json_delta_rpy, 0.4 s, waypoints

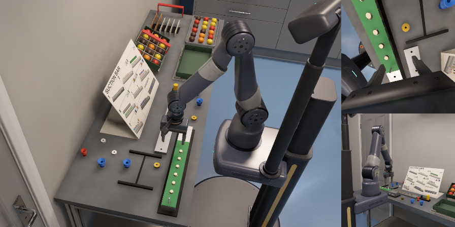R 357 108 102, 0 1 -100, 100 2 0, 76. Base. Camera 204 1053 1213, 13 -70 -71, -97 -22 5

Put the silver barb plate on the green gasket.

{"arm": {"position": {"x": 51.2, "y": -139.4, "z": -21.5}, "rotation": {"roll": -0.5, "pitch": 0.7, "yaw": 0.5}}, "base": {"forward": 0.0, "left": 0.2, "turn_left": 0.0}}
